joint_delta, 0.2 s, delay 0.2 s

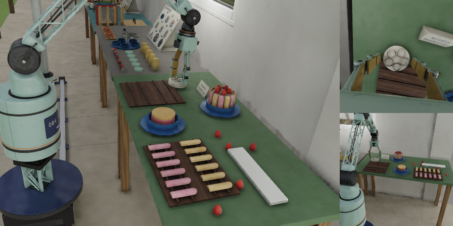R joints -32 39 94 -1 53 -4, 698 403 52, -9 -7 -99, 60 -80 1, 118. Torso joints 15. Base. Camera 1003 -1291 743, -17 86 -47, 97 23 7

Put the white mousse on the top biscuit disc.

R501505511502480499500 B500500500
